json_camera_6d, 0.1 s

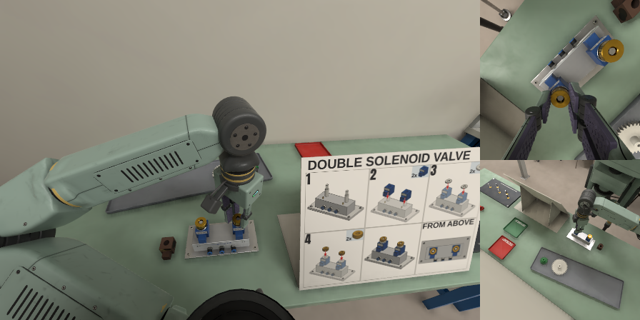R -4 137 415, 0 77 64, -77 -41 49, 25. Base. Camera 475, 0 -77 -64
{"arm": {"position": [-0.004, 0.137, 0.415], "rotation": [-0.637, 0.493, -0.593, -0.771, -0.411, 0.487], "gripper": 0.025}, "base": [0.000, 0.000, 0.000]}

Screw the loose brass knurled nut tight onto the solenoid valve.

{"arm": {"position": [-0.004, 0.137, 0.416], "rotation": [-0.847, 0.339, -0.410, -0.532, -0.545, 0.648], "gripper": 0.021}, "base": [0.000, 0.000, 0.000]}
